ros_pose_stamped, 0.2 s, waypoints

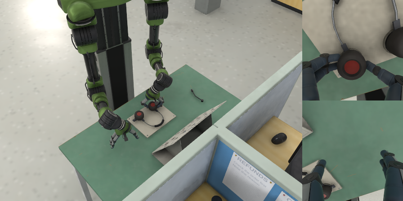R 473 -237 942, 0 0 -100, -20 -98 0, 126, tips 0 -75 145, 12 74 147, -12 74 146. L 296 61 876, 1 -1 -100, -33 -94 0, 50, tips 0 33 131, 12 -33 132, -12 -36 134. Base. Camera 1346 -614 2307, -57 36 -74, 53 85 0
right_pose: {position: {x: 0.4731, y: -0.2375, z: 0.9421}, orientation: {x: 0.995, y: -0.100, z: 0.001, w: 0.001}}
right_gripper: {position: 0.1261}
right_thumb: {thumb_x: 0.0000, thumb_y: -0.0750, thumb_z: 0.1453}
right_index: {index_x: 0.0115, index_y: 0.0743, index_z: 0.1467}
right_middle: {middle_x: -0.0115, middle_y: 0.0742, middle_z: 0.1463}
left_pose: {position: {x: 0.2964, y: 0.0610, z: 0.8763}, orientation: {x: 0.986, y: -0.168, z: 0.004, w: 0.002}}
left_gripper: {position: 0.0505}
left_thumb: {thumb_x: 0.0000, thumb_y: 0.0330, thumb_z: 0.1307}
left_index: {index_x: 0.0115, index_y: -0.0333, index_z: 0.1325}
left_middle: {middle_x: -0.0115, middle_y: -0.0359, middle_z: 0.1339}
base: {forward: 0.0000, left: 0.0000, turn_left: 0.000}

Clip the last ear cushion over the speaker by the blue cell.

right_pose: {position: {x: 0.4743, y: -0.2372, z: 0.9421}, orientation: {x: 0.995, y: -0.100, z: 0.001, w: 0.001}}
right_thumb: {thumb_x: 0.0000, thumb_y: -0.0749, thumb_z: 0.1460}
right_index: {index_x: 0.0115, index_y: 0.0742, index_z: 0.1467}
right_middle: {middle_x: -0.0115, middle_y: 0.0741, middle_z: 0.1464}
left_pose: {position: {x: 0.2959, y: 0.0627, z: 0.8789}, orientation: {x: 0.987, y: -0.162, z: 0.000, w: 0.001}}
left_gripper: {position: 0.0360}
left_thumb: {thumb_x: 0.0000, thumb_y: 0.0171, thumb_z: 0.1261}
left_index: {index_x: 0.0115, index_y: -0.0200, index_z: 0.1300}
left_middle: {middle_x: -0.0115, middle_y: -0.0192, middle_z: 0.1294}
base: {forward: 0.0000, left: -0.0001, turn_left: 0.000}
